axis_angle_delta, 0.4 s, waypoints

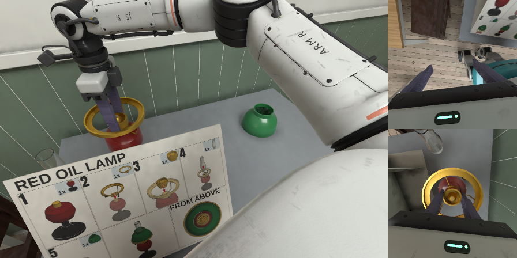R 572 -103 999, 0 0 -100, 85 -53 0, 53. L 211 307 1133, 0 0 -100, 0 -100 0, 128. Base. Head -37 45. Camera 135 -49 1352, 57 -42 -71, -60 -80 0

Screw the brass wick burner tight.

right position: 0.0 -0.2 0.0; rotation: -0.07 -0.07 1.00 3.3; gripper: 6.3
left position: 0.0 0.0 0.0
base: 0.0 0.0 0.0
head: 0.2 0.0
